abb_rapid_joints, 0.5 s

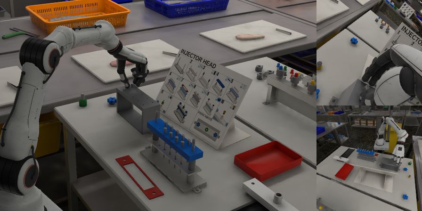R joints -26 24 79 -46 55 38, 743 253 993, 7 -1 -100, 98 -18 7, 24, tips 21 44 176, 33 89 178, 9 89 178, -14 57 94, -30 55 85. Torso joints 401. Base. Camera -425 -1088 1811, 62 63 -46, 72 -69 4
MoveAbsJ [-25.9,24.3,78.6,-46.2,54.5,37.5], vmax, fine, tool0;
g_MoveTo 23.6;
Set_thumb [20.6,44.2,176.3];
Set_index [33.4,88.7,177.9];
Set_middle [9.2,89.5,177.9];
Set_ring [-14.3,56.6,94.3];
Set_little [-30.4,55.5,84.7];
Set_torso [401.4];
Set_base [0.0,0.0,0.0];

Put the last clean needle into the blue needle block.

MoveAbsJ [-25.9,24.4,79.0,-46.7,54.1,38.3], vmax, fine, tool0;
g_MoveTo 10.9;
Set_thumb [21.6,50.3,176.6];
Set_index [33.4,80.1,178.0];
Set_middle [9.2,80.8,177.9];
Set_ring [-14.4,56.8,94.1];
Set_little [-29.5,55.1,84.3];
Set_base [0.0,-0.1,0.0];
